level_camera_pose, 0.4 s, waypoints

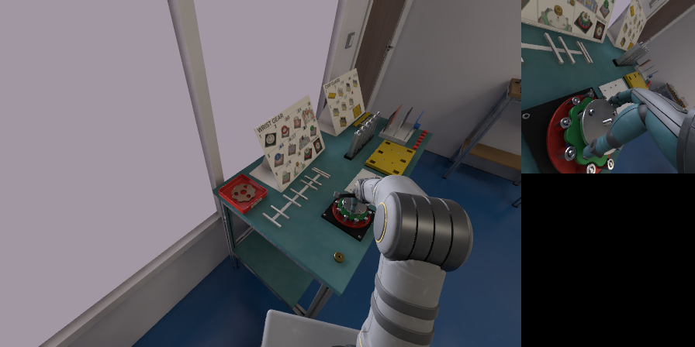R 346 608 485, 6 100 -1, 43 -1 90, 78, tips 13 -6 104, 20 84 105, 5 85 105. Base. Camera 1481, 0 68 73, 100 0 0
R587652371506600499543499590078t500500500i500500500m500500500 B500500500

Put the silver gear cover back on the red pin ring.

R587652371505600499543499590081t502489496i501509497m500511497
